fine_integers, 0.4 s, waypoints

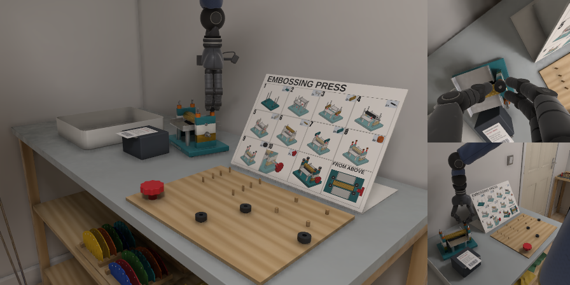R 812 -48 166, 0 1 -100, -53 -85 -1, 24, tips 0 -24 176, 15 23 178, -15 22 178. Base. Camera 107 -975 389, 58 76 -29, 79 -61 0
81220,-4805,16641,-30125,8597,50,2428,0,-2421,17610,1517,2266,17771,-1517,2247,17759,0,0,0

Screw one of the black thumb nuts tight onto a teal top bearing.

81123,-4858,16670,-31090,-4083,3,2332,0,-2431,17607,1517,2194,17761,-1517,2257,17754,0,2,1
